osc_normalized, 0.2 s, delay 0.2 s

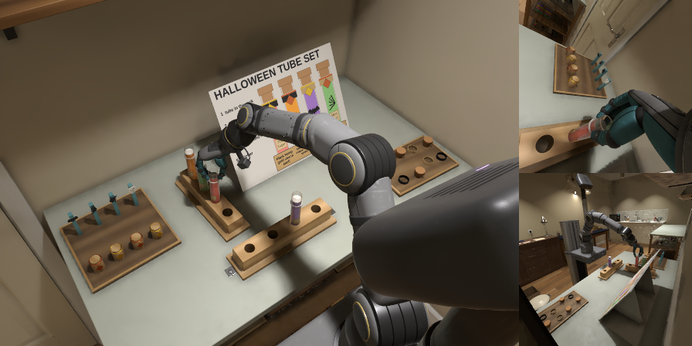R 592 44 150, 0 0 -100, 70 71 0, 18, tips 13 22 105, 21 52 105, 5 52 105. Base. Camera -75 363 960, 55 -38 -74, -57 -82 0

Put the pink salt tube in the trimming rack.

[-0.007, 0.003, 0.122, 0.000, 0.000, 0.000, 0.93, 0.000, 0.000, 0.000, 0.000, 0.000, 0.000, 0.000, 0.000, 0.000, 0.000, 0.000, 0.000]
